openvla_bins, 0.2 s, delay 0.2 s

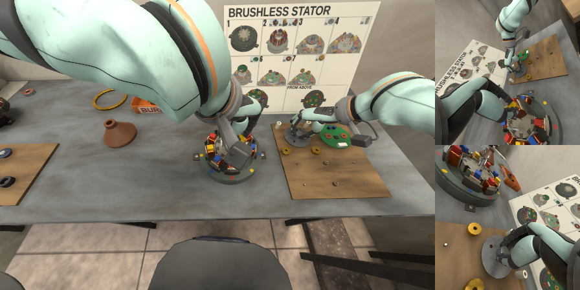R 247 -35 440, 2 54 84, -72 -58 39, 12, tips 13 27 104, 20 51 105, 5 52 105. L 48 -17 295, 2 55 84, -72 59 -37, 2, tips 14 -28 105, 15 -48 106, 5 -38 52. Base. Head 3 41. Camera 1231, -2 -54 -84

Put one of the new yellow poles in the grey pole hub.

128 128 128 128 128 128 0 128 128 128 128 128 128 128 128 128 130 136 139 128 128 128 1 128 128 128 128 128 128 128 128 128 128 128 128 128 128
